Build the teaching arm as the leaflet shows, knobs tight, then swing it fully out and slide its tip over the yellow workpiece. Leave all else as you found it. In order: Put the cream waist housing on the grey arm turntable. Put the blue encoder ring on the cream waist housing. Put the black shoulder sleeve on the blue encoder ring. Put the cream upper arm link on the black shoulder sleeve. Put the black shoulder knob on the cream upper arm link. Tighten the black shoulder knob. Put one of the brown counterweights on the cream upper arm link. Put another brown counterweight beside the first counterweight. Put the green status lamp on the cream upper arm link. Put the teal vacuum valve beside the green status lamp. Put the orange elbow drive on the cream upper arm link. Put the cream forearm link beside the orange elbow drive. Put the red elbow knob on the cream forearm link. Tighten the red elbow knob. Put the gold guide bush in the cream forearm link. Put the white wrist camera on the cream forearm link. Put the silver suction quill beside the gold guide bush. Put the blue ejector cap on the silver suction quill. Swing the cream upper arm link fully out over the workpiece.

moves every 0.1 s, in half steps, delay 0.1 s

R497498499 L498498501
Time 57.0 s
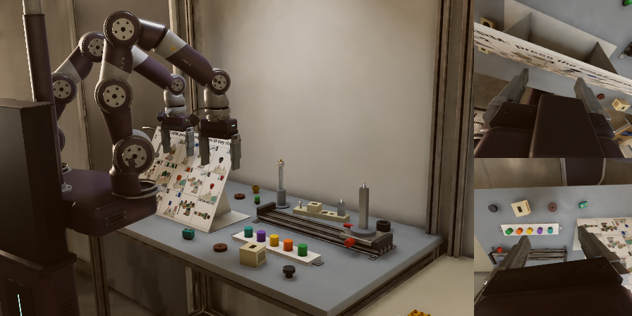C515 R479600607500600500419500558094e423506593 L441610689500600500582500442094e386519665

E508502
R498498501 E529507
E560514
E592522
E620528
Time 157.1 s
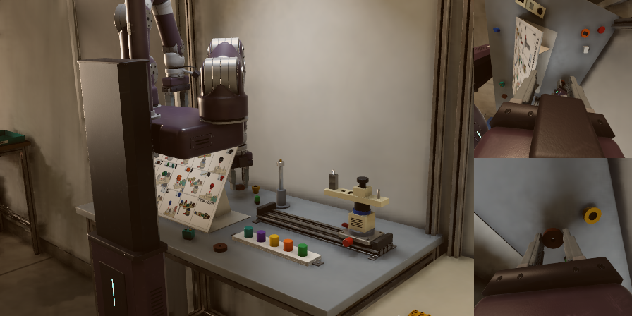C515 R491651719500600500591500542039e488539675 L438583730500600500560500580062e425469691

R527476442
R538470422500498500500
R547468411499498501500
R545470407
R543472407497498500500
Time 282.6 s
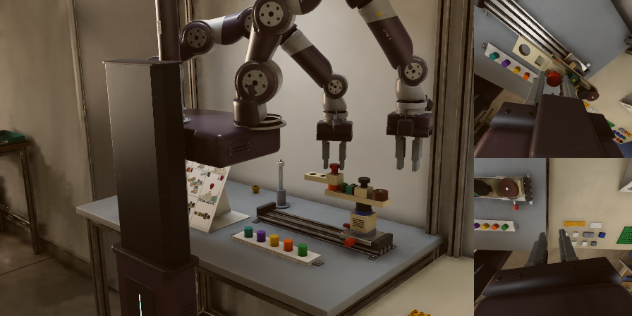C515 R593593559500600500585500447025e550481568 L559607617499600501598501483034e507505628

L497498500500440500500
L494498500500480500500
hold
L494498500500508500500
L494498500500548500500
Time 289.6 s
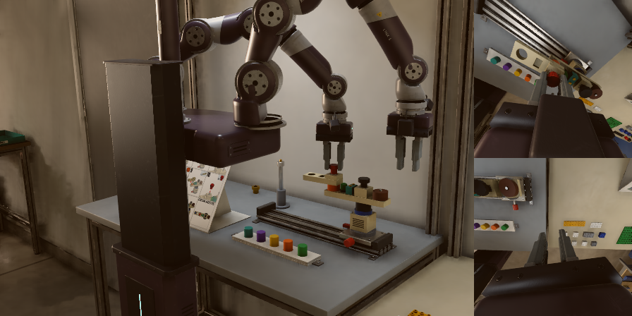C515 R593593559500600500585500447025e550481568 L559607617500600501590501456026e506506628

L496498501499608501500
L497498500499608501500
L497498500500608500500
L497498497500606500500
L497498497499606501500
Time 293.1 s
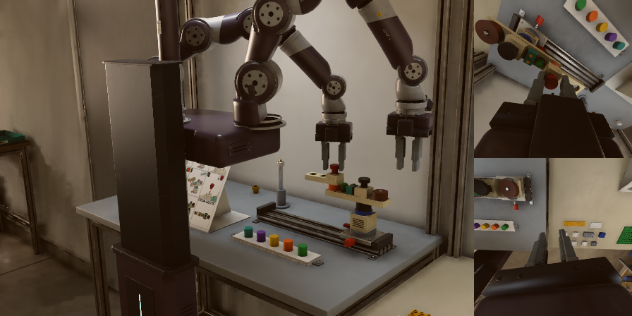C515 R593593559500600500585500447025e550481568 L559608617500600500403500525034e506506628

L497500500500394500500
L496500501500394500500
L494498503500392500500
L493498501501392501500
L493498501501392501500
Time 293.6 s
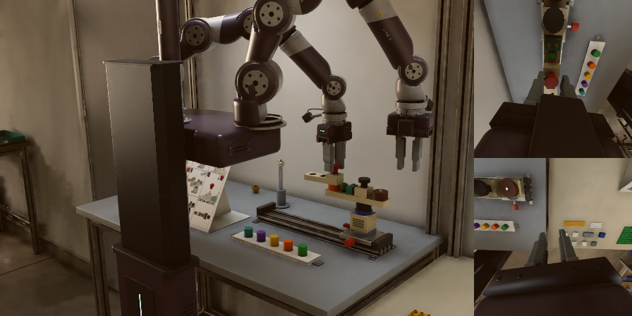C515 R593593559500600500585500447025e550481568 L559608617501600500429501429034e506506628

L494498500500392500500
L496496501500394500500
L496498501500394500500
L497498500500392500500
L497498500500392500500
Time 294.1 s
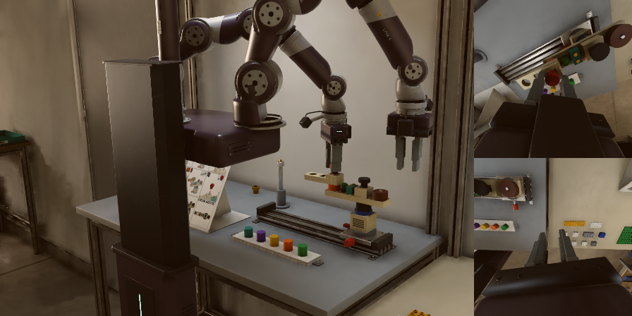C515 R593593559500600500585500447025e550481568 L559608617499600501525501403034e506506628

L499498501501392499500
L497498500501392499500
L497498500499394499500
L497498500499394499500
L497498500500392500500
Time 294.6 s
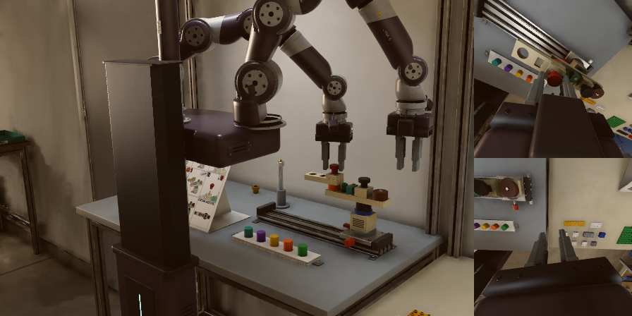C515 R593593559500600500585500447025e550481568 L559608617499600500596501472034e506506628

L497498500500400500466
L496498501500438500500
hold
hold
L494498500501508501500
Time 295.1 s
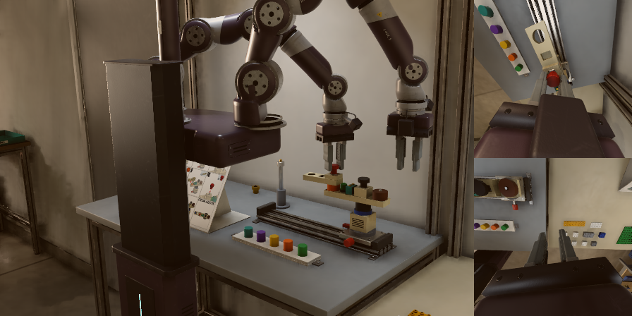C515 R593593559500600500585500447025e550481568 L559608617499600500595501531026e506506629

L494498500500546500500
L494498500500588500500
L496498501500606500500
L497498500500610500500
L497498500500608500500
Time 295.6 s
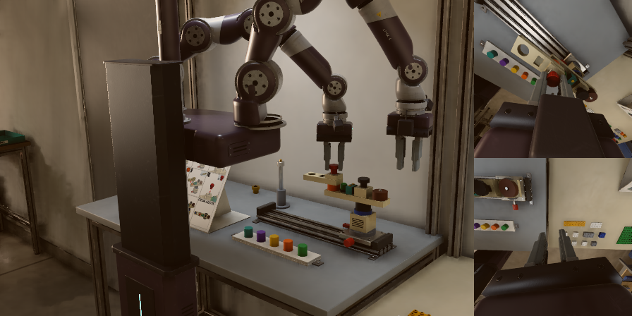C515 R593593559500600500585500447025e550481568 L559608617500600501594501466026e506506628

L499498499500606500500
L497498497500608500500
L497500497499608501500
L497498497499608501500
L496498499499608501500
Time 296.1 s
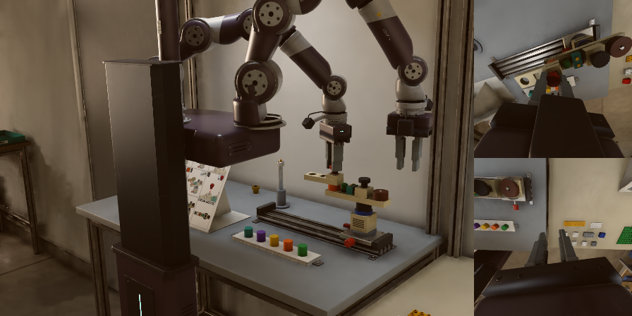C515 R593593559500600500585500447025e550481568 L559608617500600501518501402026e506506628

L496498496500608500500
L496498496500606500500
L496498496499606501500
L497498497499608501500
L497498497499608501500
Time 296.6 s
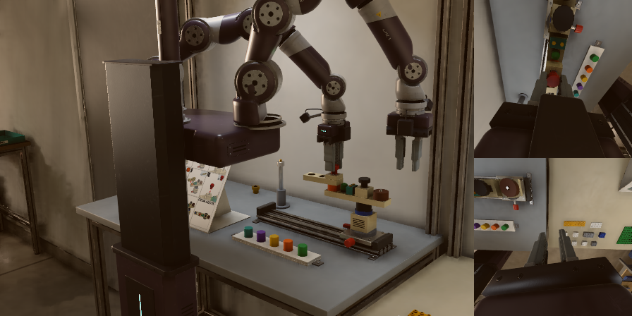C515 R593593559500600500585500447025e550481568 L559608617500600501425501434026e506506628

L497498497499608501500
L497498497499608501500
L497498497499606501500
L497498497499606501500
L496498499499608501500
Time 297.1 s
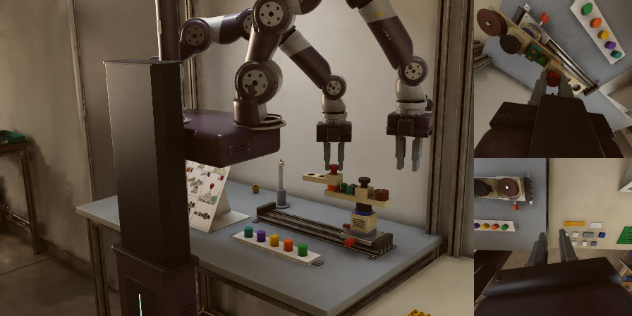C515 R593593559500600500585500447025e550481568 L559608617500600500405500532026e506506628

L496500499499608501500
L494500500499608501500
L494500500500608500500
L493498501500600500500
L493498501501560501500
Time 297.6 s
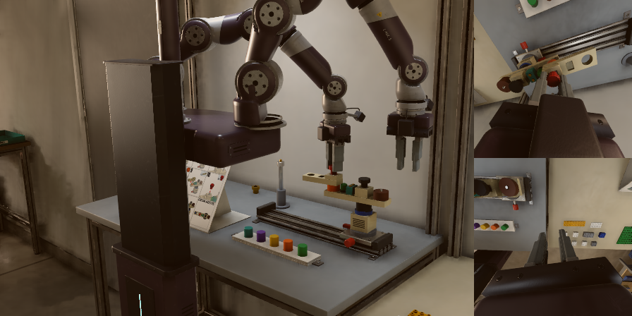C515 R593593559500600500585500447025e550481568 L559608617500600499479501598026e506506628

L493498501501520501500
hold
hold
L493498501501498501514
L493498501501498501508
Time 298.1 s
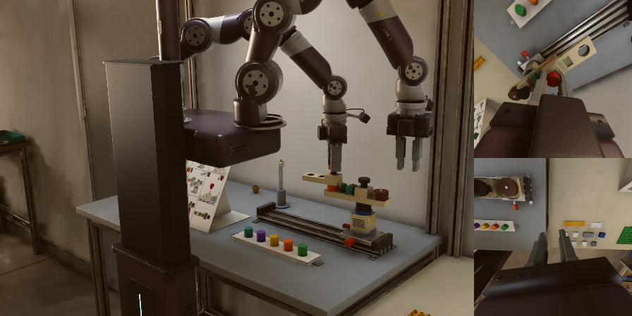C515 R593593559500600500585500447025e550481568 L559608617500600500497500600027e506506628

L496498501500500500500
hold
L497498500500492500500
L497498500500450500500
L497498500500408500500
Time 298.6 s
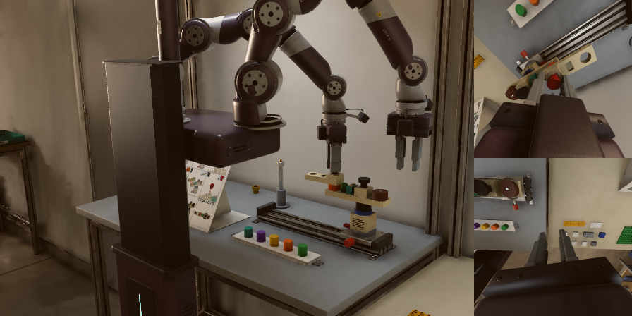C515 R593593559500600500585500447025e550481568 L559608617500600500489500599034e506506629

L497498500500390500500
L497498500500388500500
L497498500500388500500
L499500501501386499500
L497500500503386500500
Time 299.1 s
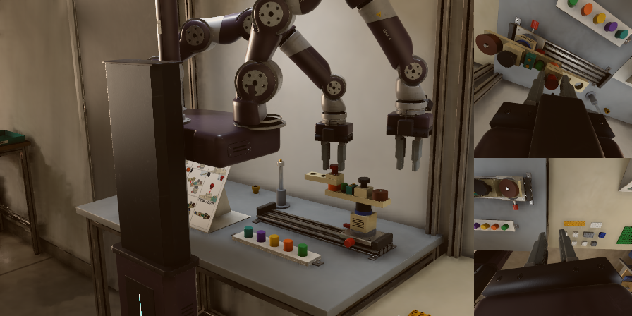C515 R593593559500600500585500447025e550481568 L559608617500600499408500539034e506506629

L497498500500396500466
L499496499500436500500
L494498500500478500500
hold
L496498501499508501500
